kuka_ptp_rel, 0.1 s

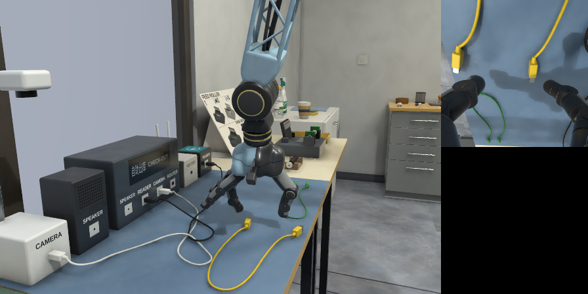R joints -10 53 -24 116 9 14 -2, 604 -172 55, -4 -28 -96, 98 -20 2, 82, tips 0 -54 176, 30 125 157, 0 52 178, -30 123 158. Torso joints 604. Camera 603 678 382, 11 -97 -21, -99 -11 -1

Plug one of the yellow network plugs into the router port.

PTP_REL {A1 1.46, A2 -0.78, A3 1.31, A4 0.88, A5 -0.12, A6 0.52, A7 -0.97}
GRIP(99.4)
SET_thumb({thumb_x 0.0, thumb_y -3.2, thumb_z 0.1})
SET_middle({middle_x 0.0, middle_y 3.6, middle_z 0.0})
